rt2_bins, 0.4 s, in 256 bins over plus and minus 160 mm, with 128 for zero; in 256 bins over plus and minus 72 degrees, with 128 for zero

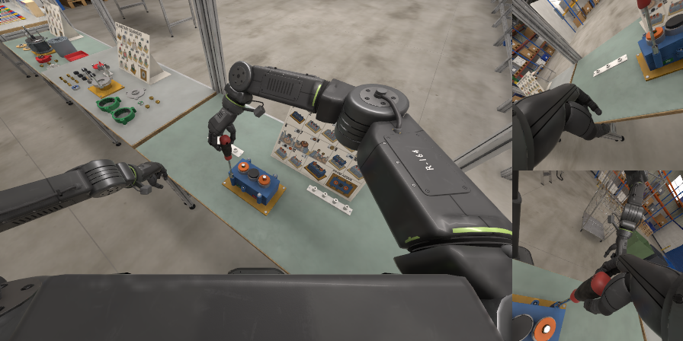R 500 103 1145, 0 -1 -100, -52 85 -1, 30, tips 12 16 104, 19 61 105, 5 57 105, -8 33 55, -18 33 50. L 421 324 1042, 0 0 -100, -99 17 0, 10, tips 13 -24 105, 13 -56 106, 5 -37 62, -9 -34 55, -18 -33 50. Base. Head 0 56. Camera 126 3 1553, 56 0 -83, 0 -100 0

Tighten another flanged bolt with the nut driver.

0 128 127 129 128 128 53 235 130 151 121 127 115 125 128 120 124 128 128 125 129 128 126 128 128 128 128 128 128 225 128 128 128 128 128 128 128 128 128 128 128 128 128 128 128 128 128 128 128 128
